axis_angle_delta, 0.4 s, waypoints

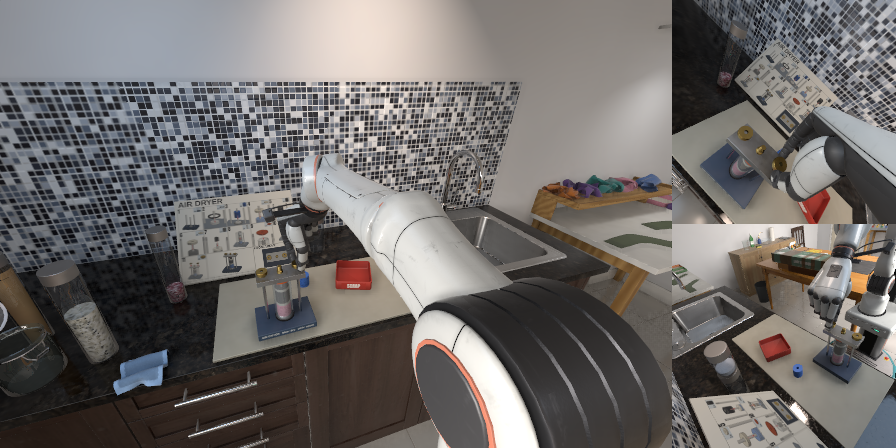R 641 98 197, 0 -1 -100, 95 30 -1, 11, tips 21 43 176, 22 88 178, 10 63 90, -14 60 80, -31 59 73. Camera 31 136 618, 86 -20 -46, -23 -97 0

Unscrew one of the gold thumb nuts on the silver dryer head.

position: 0.1 0.0 0.0; rotation: 0.03 0.00 1.00 28.0; gripper: 0.0; thumb: 0.1 1.5 -0.4; index: 0.2 -1.6 -0.5; middle: 0.0 0.0 0.0; ring: -0.1 0.1 -0.1; little: 0.1 0.0 0.0
